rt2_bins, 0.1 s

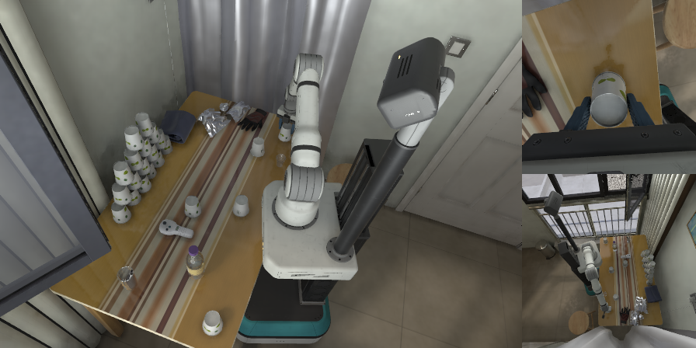R 26 -599 75, 0 0 -100, -88 48 0, 55. Base. Camera 281 649 1297, -8 -61 -79, -100 1 9

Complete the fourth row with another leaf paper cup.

0 138 134 143 128 128 130 136 128 128 128
